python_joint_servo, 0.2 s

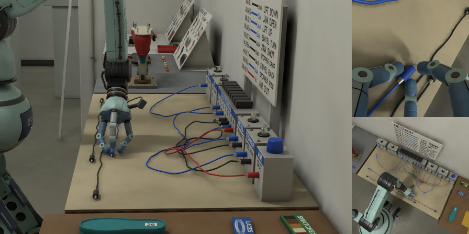R joints 3 44 126 92 -43 57, 335 -194 804, -4 -69 -72, -88 -31 34, 22, tips 0 -19 147, 16 10 147, -16 10 147. Torso joints 280. Base. Camera 401 -1763 1344, 7 96 -28, 100 -6 2
arm.servo_j([0.055, 0.765, 2.202, 1.614, -0.757, 0.987])
arm.gripper.move(0.022)
arm.move_thumb(0.000, -0.019, 0.147)
arm.move_index(0.016, 0.010, 0.147)
arm.move_middle(-0.016, 0.010, 0.147)
torso.move(0.280)
base.move(0.000, 0.000, 0.000)

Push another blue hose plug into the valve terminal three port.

arm.servo_j([0.051, 0.771, 2.184, 1.625, -0.766, 0.977])
arm.move_index(0.016, 0.009, 0.147)
arm.move_middle(-0.017, 0.010, 0.147)
